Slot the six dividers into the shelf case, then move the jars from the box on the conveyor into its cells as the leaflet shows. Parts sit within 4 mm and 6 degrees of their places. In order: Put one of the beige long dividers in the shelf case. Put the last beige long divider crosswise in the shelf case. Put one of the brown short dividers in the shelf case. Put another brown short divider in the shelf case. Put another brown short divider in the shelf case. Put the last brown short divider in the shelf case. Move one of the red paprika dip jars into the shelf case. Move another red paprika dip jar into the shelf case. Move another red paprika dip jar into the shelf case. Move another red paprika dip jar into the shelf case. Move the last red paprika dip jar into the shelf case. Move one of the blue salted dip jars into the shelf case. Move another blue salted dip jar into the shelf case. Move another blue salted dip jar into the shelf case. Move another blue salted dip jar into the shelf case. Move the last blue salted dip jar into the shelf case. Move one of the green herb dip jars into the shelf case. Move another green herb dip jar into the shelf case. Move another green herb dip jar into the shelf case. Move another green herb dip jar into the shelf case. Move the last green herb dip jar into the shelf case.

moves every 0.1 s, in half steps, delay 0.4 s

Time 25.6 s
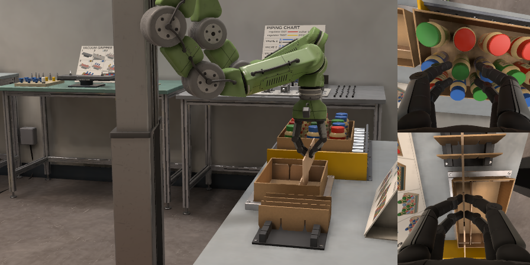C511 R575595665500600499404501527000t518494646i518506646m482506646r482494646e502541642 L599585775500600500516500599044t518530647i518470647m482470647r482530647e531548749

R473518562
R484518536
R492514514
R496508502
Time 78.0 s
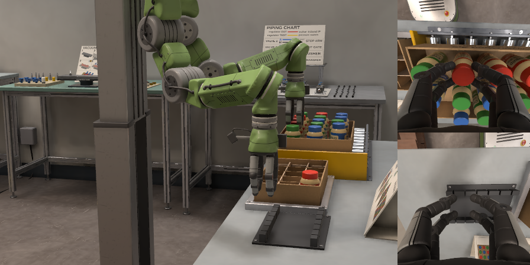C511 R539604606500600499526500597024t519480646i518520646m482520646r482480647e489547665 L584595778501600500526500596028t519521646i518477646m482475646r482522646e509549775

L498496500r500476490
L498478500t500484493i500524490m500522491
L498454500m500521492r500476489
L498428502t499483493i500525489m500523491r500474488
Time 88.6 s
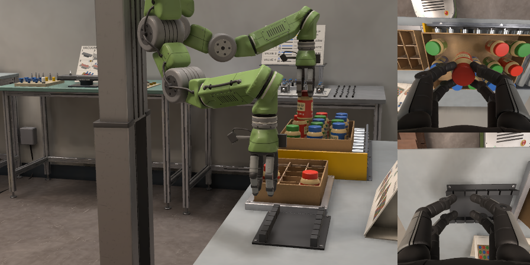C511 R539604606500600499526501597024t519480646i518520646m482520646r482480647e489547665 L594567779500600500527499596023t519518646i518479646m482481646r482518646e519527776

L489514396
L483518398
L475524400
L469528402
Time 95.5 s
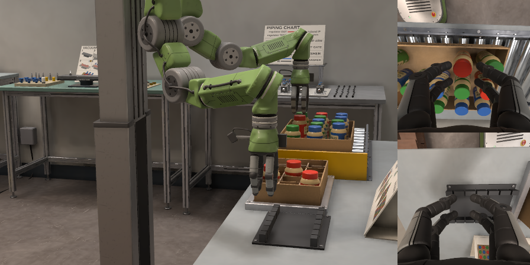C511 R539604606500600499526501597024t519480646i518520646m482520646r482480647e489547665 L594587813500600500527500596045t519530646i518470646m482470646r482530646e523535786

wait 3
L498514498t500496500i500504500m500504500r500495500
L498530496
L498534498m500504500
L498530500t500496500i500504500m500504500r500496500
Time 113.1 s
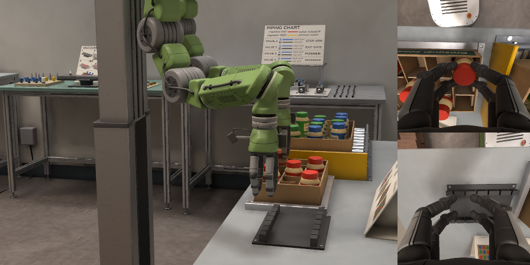C511 R539604606500600499526500597024t519480646i518520646m482520646r482480647e489547665 L564610727500600500527500596023t519519646i518481646m482483646r482519646e501546771

Lt500501500i500499500m500499500r500501500
Lt500501500i500499500m500498500r500501500
Lt500502500i500498500m500498500r500502500
L498490502t499509500i500491500m500490500r500508500
L498472502t499510500i500490499m500488500r500510500
L508450510t499506500i500494500m500492500r500507500
L524432522t499500500m500497500r500502500
L540430537
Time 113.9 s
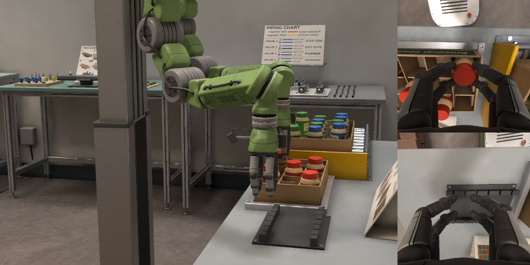C511 R539604606500600499526500597024t519480646i518520646m482520646r482480647e490547665 L564610727500600500527500596030t520523646i518477647m482479646r482522646e501546772

L557442551i500501500m500501500
L567454559
L571458561
L571464563e550472495
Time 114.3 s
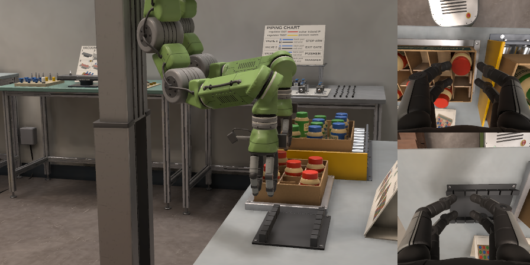C511 R539604606500600499526500597024t519480646i518520646m482520646r482480647e489547665 L567601729500600500528500596046t519531646i518469647m482469646r482531646e502544771

L573468565
L565478559
L551494547
L534504530500498498500
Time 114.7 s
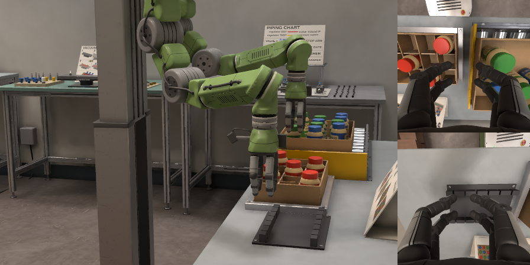C511 R539604606500600500526500597024t519480646i518520646m482520646r482480647e490547665 L581590741500600499528501596044t518530646i518470647m482470646r482530646e510539769

L516508516
L502508506
hold
L498500500
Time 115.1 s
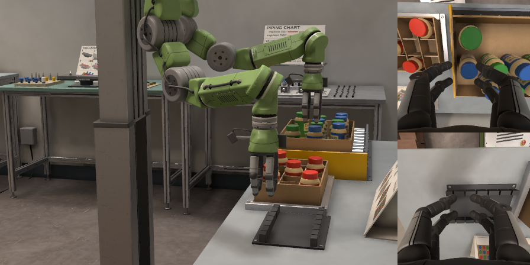C511 R539604606500600500526500597024t519480646i518520646m482520646r482480647e489546665 L595585753499600500528500596044t518530646i518470647m482470646r482530646e521535770

hold
hold
L498516500t500496500i500505500m500505500r500495500
L498532500
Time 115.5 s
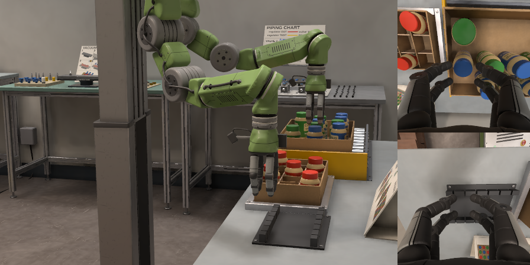C511 R539604606500600499526500597024t519480646i518520646m482520646r482480647e489546665 L597587755500600500527500596044t518530646i518470647m482470646r482530646e522535770

L496534500t500496500i500505500m500505500r500495500
L496530500500500500500t500496500i500505500m500505500r500495500
L498518502t500496500i500505500m500505500r500495500
Lt500496500i500505500m500505500r500495500
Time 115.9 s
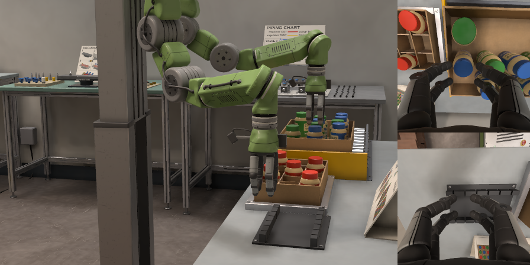C511 R539604606500600499526500597024t519480646i518520646m482520646r482480647e489546665 L597588755500600500527500596042t518529646i518471647m482471646r482529646e522536770

Lt500496500i500505500m500505500r500495500
Lt501500500i500502500m500502500r500499500
Lt500491497i500515495m500514495r500486495
Lt500482493i500528488m500527488r500473488
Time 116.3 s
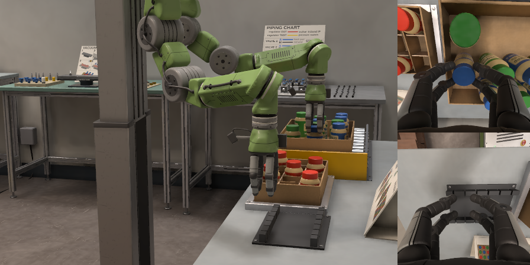C511 R539604606500600499526500597024t519480646i518520646m482520646r482480647e489546665 L597595755500600500527500596030t518523646i518477647m482477646r482523646e522538770

L498494502t500476489i500535482m500534482r500465482
L498474502m500532483
L498450500
L496422498
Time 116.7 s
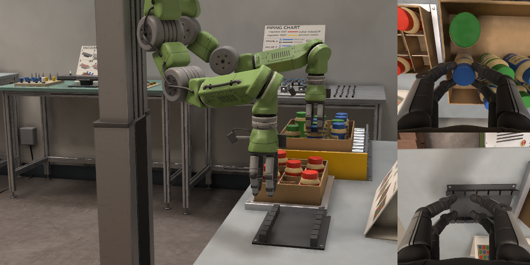C511 R539604606500600499526500597024t519480646i518520646m482520646r482480647e489546665 L597595755500600500527500596025t519521646i518480647m482480646r482520646e522538770

L492408490t499479491
L478430464
L461464435
L449488417
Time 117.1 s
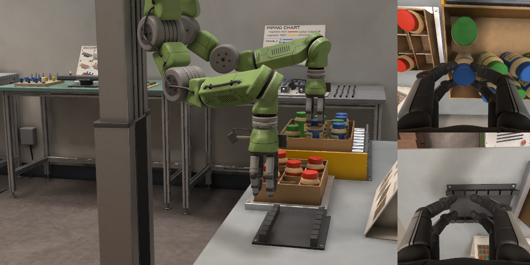C511 R539604606500600499526501597024t519480646i518520646m482520646r482480647e489546665 L597588755500600500527500596022t520519645i518481646m482482646r482519646e522536770

L445500407
L443506405
L443504405e484502480
L441504405
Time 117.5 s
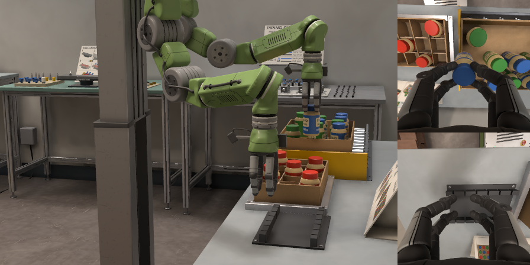C511 R539604606500600499526501597024t519480646i518520646m482520646r482480647e489546665 L591576745501600500527500596022t520519645i518481646m482482646r482519646e520532768

L441504405
L441504405
L443502405
L443502405
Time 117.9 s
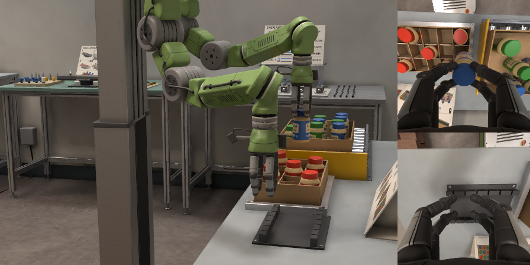C511 R539604606500600499526501597024t519480646i518520646m482520646r482480647e489546665 L579577724500600501527499596022t520519645i518481646m482482646r482519646e516533764

L443502405
L443502405
L443502405t498480491i501534482m501531484r501467483
L443508409i501534482m501531484r501467483
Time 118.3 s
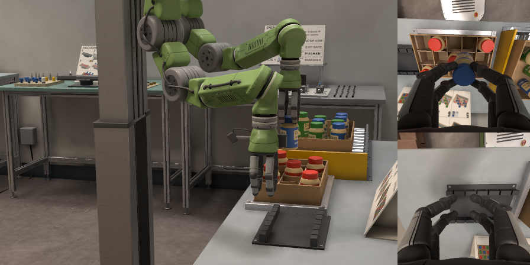C511 R539604606500600499526501597024t519480646i518520646m482520646r482480647e489546665 L567578702500600501527499596022t520519645i518481646m482482646r482519646e514534757

L447518417i501534482m501531484r501467483
L465536444498502500500i501534482m501531484r501467483
L482550472i501534482m501531484r501467483
L494542492i501534482m501531484r501467483
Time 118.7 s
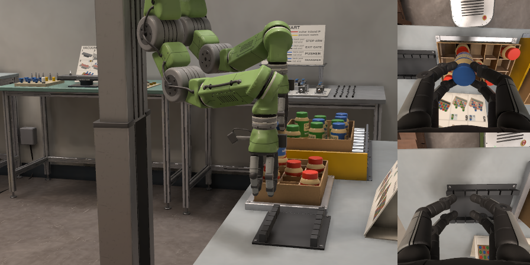C511 R539604606500600499526501597024t519480646i518520646m482520646r482480647e489546665 L554580681500600501527499596022t519519645i518481646m482482646r482519646e515534746

L500522502i501534482m501531484r501467483
L500508504i501534482m502531484r501467483
Li502534482m502531484r502467483
Li502534482m502531484r502467483
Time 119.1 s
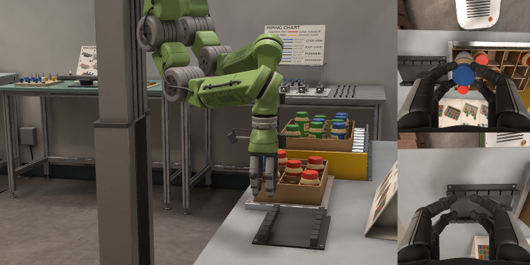C511 R539604605500600500526500597024t519480646i518520646m482520646r482480647e489546665 L548589670500600501527499596022t519519645i518481646m482482646r482519646e514536738

Li502534482m502531484r502467483
L500498502i502534482m502531484r502467483
L500508500i502534482m502531484r502467483
L500518500i502534482m502531484r502467483
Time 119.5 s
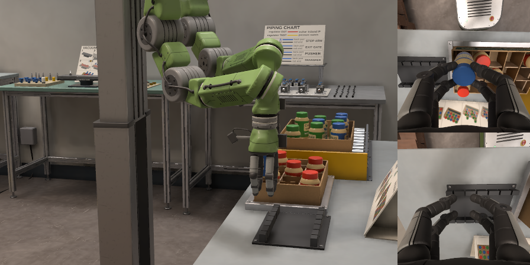C511 R539604606500600499526500597024t519480646i518520646m482520646r482480647e489546665 L548591670500600500527500596022t519519645i518481646m482482646r482519646e514537739

L500524502i502534482m502531484r502467483
L498526502i502534482m502531484r502467483
L498526502i502534482m502531484r502467483
L498528502498498500500i502534482m502531484r502467483
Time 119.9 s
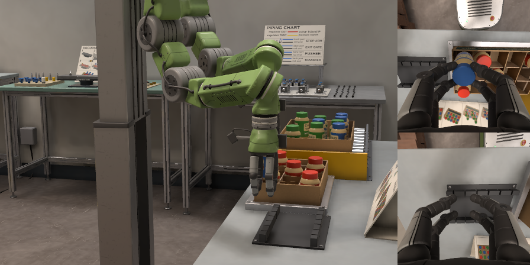C511 R539604606500600500526500597024t519480646i518520646m482520646r482480647e489546665 L548592670500600500528500596022t519519645i518481646m482482646r482519646e514538739

L498538502i502534482m502531484r502467483
L498546502i502534482m502531484r502467483
L498546504i502534482m502531484r502467483
L498536502i502534482m502531484r502467483
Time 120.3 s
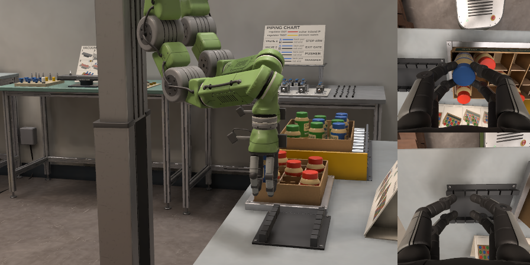C511 R539604606500600499526500597024t519480646i518520646m482520646r482480647e489546665 L548599670500600500527500596022t519519645i518481646m482482646r482519646e514539739

L498518502i502534482m502531484r502467483
L498504504i502534482m502531484r502467483
Li502534482m502531484r502467483
Li502534482m502531484r502467483
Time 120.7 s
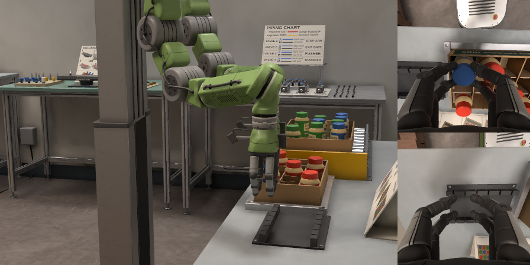C511 R539604606500600499526500597024t519480646i518520646m482520646r482480647e489546665 L548609670500600500527500596022t519519645i518481646m482482646r482519646e514541739

Lt499485494i502527487m502524489r502474488
L498500502t500495498i501510497m501509497r501491497
Lt500501500i500499500m500499500r500501500
Lt500501500r500501500
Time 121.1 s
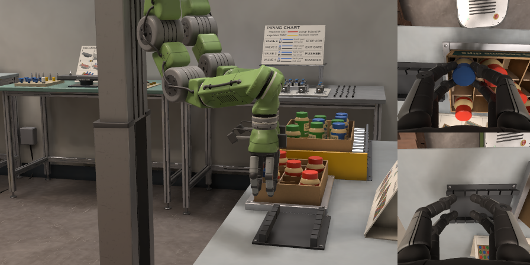C511 R539604606500600499526500597024t519480646i518520646m482520646r482480647e489546665 L548610670500600500527500596022t519519645i518481646m482482646r482519646e514542739

Lt500501500i500498500m500498500r500501500
Lt500502500i500498500m500498500r500502500
L498498502t499506500i500493500m500493500r500506500
L500480502t499509500i500490500m500490500r500509500
L502458508t499508501i500492500m500492500r500510500
L516444526t500503501i500497500m500496500r500505500
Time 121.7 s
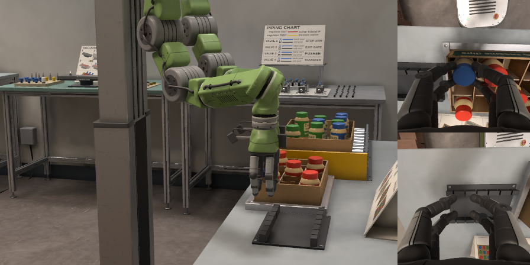C511 R539604606500600499526500597024t519480646i518520646m482520646r482480647e489546665 L548610670500600500527500596027t520522646i518478647m482479646r482522646e514542739

L533444548r500501501
L549458569t500499500r500499500
L559476583
L563486589r500499500e509494538
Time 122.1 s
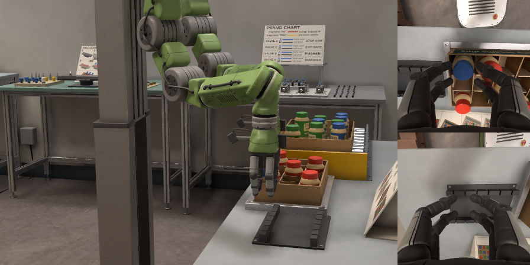C511 R539604606500600500526500597024t519480646i518520646m482520646r482480647e489546665 L549605671500600499527500596045t519531646i518470647m482470646r482531646e514541740

L563486589
L563486589
L563486589
L563486591
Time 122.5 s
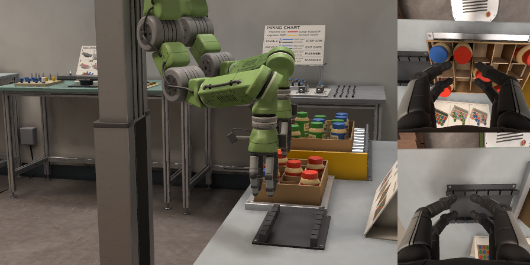C511 R539604606500600500526500597024t519480646i518520646m482520646r482480647e489546665 L560597686500600499527501596044t519530647i518470647m482470646r482530646e515542748

L563486589
L563486589
L563486589
L563486589
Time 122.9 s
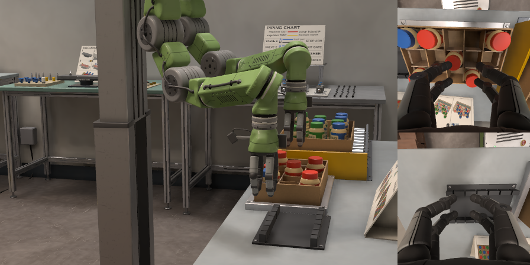C511 R539604606500600500526500597024t519480646i518520646m482520646r482480647e489546665 L574594705500600499527501596044t519530646i518470647m482470646r482530647e517541756

L563484589
L561484589
L561484587
L561486587
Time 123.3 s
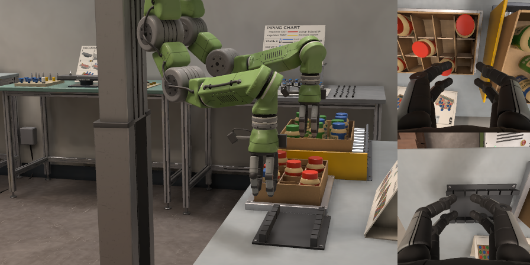C511 R539604606500600500526500597024t519480646i518520646m482520646r482480647e489546665 L588591724500600499527501596044t519530646i518470647m482470646r482530647e521539761

L561486587
L561484589
L561486585
L551492573
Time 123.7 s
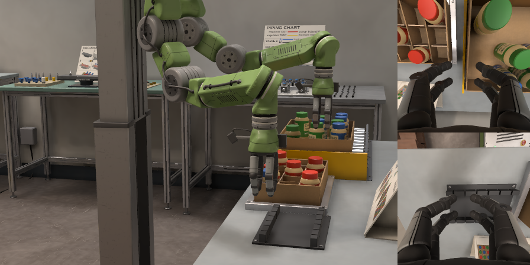C511 R539604606500600500526500597024t519480646i518520646m482520646r482480647e489546665 L600588740500600499527501596044t519530646i518470647m482470646r482530647e528536765

L539500557
L522506534502502498500
L508508516
L500506504
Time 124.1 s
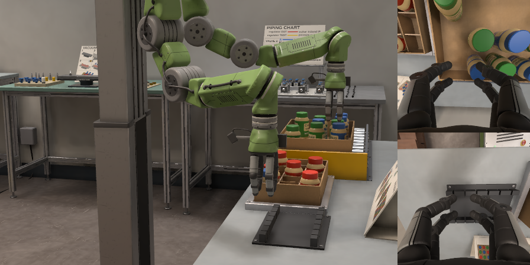C511 R539604606500600499526500597024t519480646i518520646m482520646r482480647e489546665 L616585761499600499527501596044t519530646i518470647m482470646r482530647e539532770

L498500500
hold
hold
L498498502500484500500
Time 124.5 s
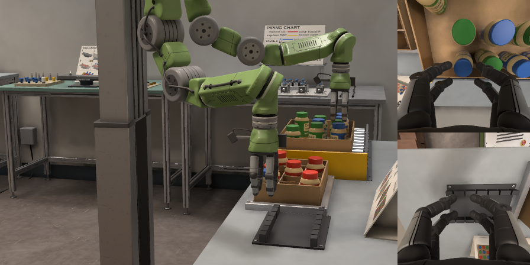C511 R539604606500600499526501597024t519480646i518520646m482520646r482480647e489546665 L620587768500600500528500596044t519530646i518470647m482470646r482530647e544530772

L498498502500472500500
L498500500500480500500
L498500500
hold
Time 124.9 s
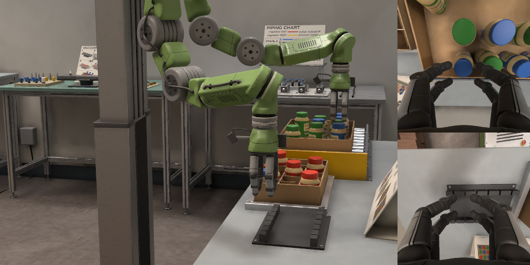C511 R539604606500600499526500597024t519480646i518520646m482520646r482480647e489546665 L620587768500600500526500597044t519530646i518470647m482470646r482530647e543530772

hold
L498514500t500497500i500503500m500502500r500497500
L498530500t500495500i500505500m500504500r500495500
L498534500i500505500r500495500
L498528502t500495500i500505500m500504500r500495500
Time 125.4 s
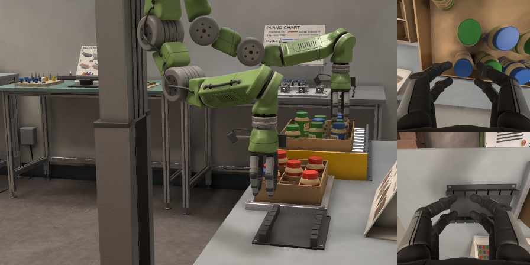C511 R539604606500600499526501597024t519480646i518520646m482520646r482480647e489546665 L620587768500600500514500599044t519530646i518470647m482470646r482530647e544531772

L496516502t500495500i500505500m500504500r500495500
Lt500495500i500505500m500504500r500495500
Lt500495500i500505500m500504500r500495500
Lt500501500i500500499m500504501r500495500
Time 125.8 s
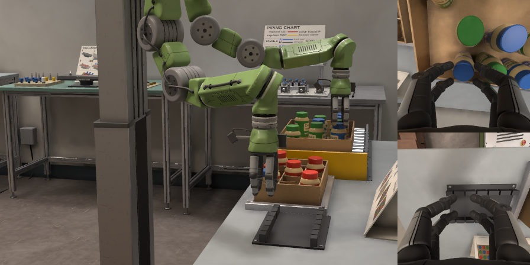C511 R539604606500600499526501597024t519480646i518520646m482520646r482480647e489546665 L620592767499600500514500599036t519526646i518474647m482473646r482526647e544532772

Lt500495498i500508497m500506498r500493497
Lt500485494i500522491m500520492r500480491
L500496500t500481492i500527489m500525489r500475488
L500476500t500483493i500525490
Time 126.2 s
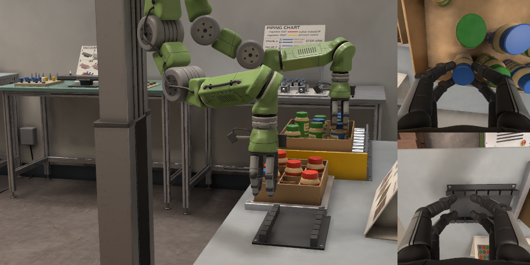C511 R539604606500600499526501597024t519480646i518520646m482520646r482480647e489546665 L620594768500600500514500599027t519521647i518478647m482477646r482521647e543533772

L496454498m500523491r500476490
L486432484t499482493i500528488m500526489r500473488
L474424466t499480492i500531486m500529487r500470486
L461438439500502500500t499478490i500533484m500532485r500467483e476482478
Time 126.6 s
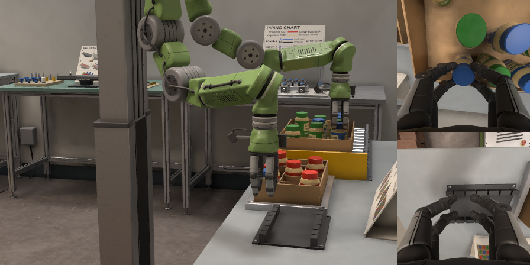C511 R539604606500600499526501597024t519480646i518520646m482520646r482480647e489546665 L620594767500600500514500599022t519518646i518480646m482479645r482519646e543533772

L447462417500504500500
L441478407500504502500
L441486407500504502500m500531485
L441494407500504502500
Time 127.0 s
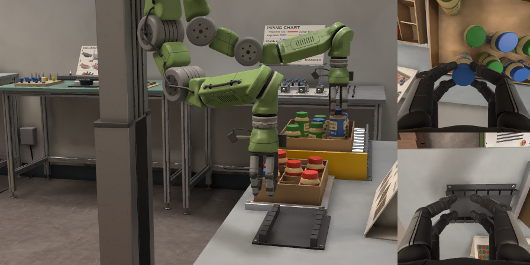C511 R539604606500600499526501597024t519480646i518520646m482520646r482480647e489546665 L618582764500600500514500599021t519518646i518481646m482480645r482519646e541530771

L441502407498504502500
L441504409498504502500
L441506411500504500500
L441506409498504500500
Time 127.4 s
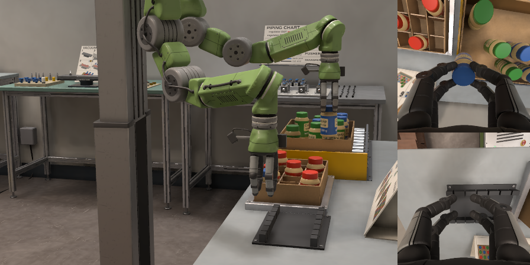C511 R539604606500600499526500597024t519480646i518520646m482520646r482480647e489546665 L605576742501600501517499598021t520517646i518481646m482480645r482519646e533530765

L441506409498504502500
L441506409498504502500
L441506409498504500500
L443506411498504500500
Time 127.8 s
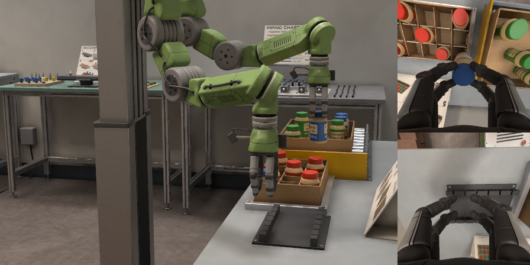C511 R539604606500600499526501597024t519480646i518520646m482520646r482480647e489546665 L592577722501600501520499598021t520517646i518481646m482480645r482519646e527533759

L443506411498504500500
L443510413498504500500
L447516419498504500500
L463532444498504500500
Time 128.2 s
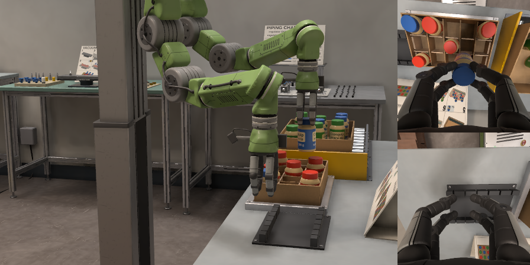C511 R539604606500600499526501597024t519480646i518520646m482520646r482480647e489546665 L580579701500600501523499597021t520517646i518481646m482480645r482519646e523534752

L478546470
L492538492
L498522502
L500508504
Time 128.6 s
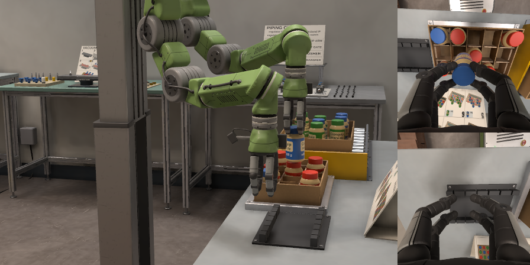C511 R539604606500600499526501597024t519480646i518520646m482520646r482480647e489546665 L568583683501600501526499597021t520517646i518481646m482480645r482519646e521535743

hold
hold
hold
L498508504500500502500i501533483m501531484r501467483
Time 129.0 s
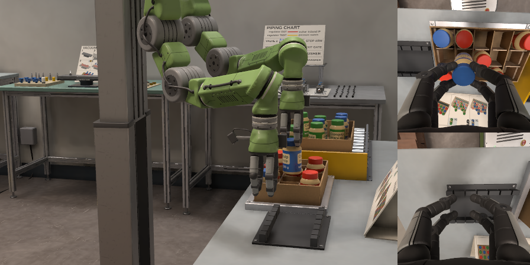C511 R539604606500600499526500597024t519480646i518520646m482520646r482480647e489546665 L567591680500600501527499596021t520517646i518481646m482480645r482519646e521537742

L498518506502500504500i501533483m501531484r501467483
L498522506i501533483m501531484r501467483
L498524504500500502500i501533484m501531485r501467483
L498528504i501533484m501531485r501467483
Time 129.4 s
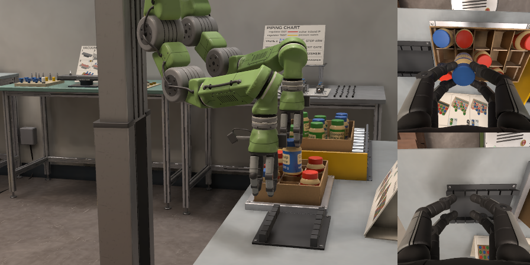C511 R539604606500600500526500597024t519480646i518520646m482520646r482480647e489546665 L567591680500600500527500596021t520517646i518481646m482480645r482519646e521538742

L500530502i501533483m501531484r501467483
L498538502i501533483m501531484r501467483
L498546502t498478490i501533484m501531485r501467483
L498546502i502533484m502531485r502467483
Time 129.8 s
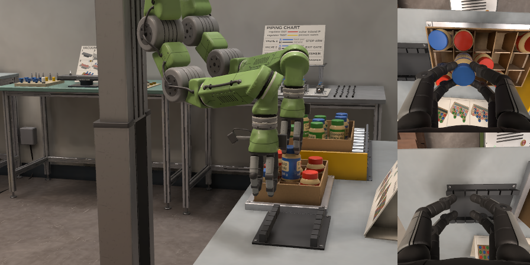C511 R539604606500600499526500597024t519480646i518520646m482520646r482480647e489546665 L566597681498600501527499596021t520518646i518481646m482480645r482519646e521538742

L498536502i502533483m502531484r502467483
L498518504i502533484m502531485r502467484
L498502502i502532484m502531485r502467484
Li502532484m502531485r502467484
